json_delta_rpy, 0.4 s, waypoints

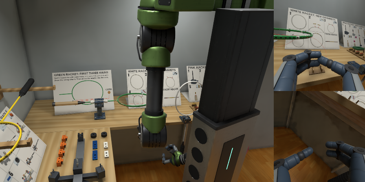R 279 -45 637, 97 8 -22, 20 -79 58, 29, tips 0 -23 130, 12 22 131, -12 22 131. L 401 -50 867, 83 -56 -4, -56 -83 4, 0, tips 0 5 128, 12 -4 130, -12 -5 130. Base. Camera -555 660 1561, 79 -45 -42, -49 -87 3

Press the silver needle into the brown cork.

{"right": {"position": {"x": 0.1, "y": 0.0, "z": -0.2}, "thumb": {"thumb_x": 0.0, "thumb_y": -0.1, "thumb_z": -0.6}, "index": {"index_x": 0.0, "index_y": -0.4, "index_z": -0.3}, "middle": {"middle_x": 0.0, "middle_y": -0.2, "middle_z": -0.7}}, "left": {"position": {"x": 66.9, "y": -57.4, "z": -11.1}, "rotation": {"roll": 0.2, "pitch": 0.3, "yaw": 7.0}, "thumb": {"thumb_x": 0.0, "thumb_y": -1.4, "thumb_z": -0.7}, "index": {"index_x": 0.0, "index_y": 1.9, "index_z": -1.2}, "middle": {"middle_x": 0.0, "middle_y": 1.0, "middle_z": -1.6}}, "base": {"forward": -0.1, "left": 0.0, "turn_left": 0.0}}
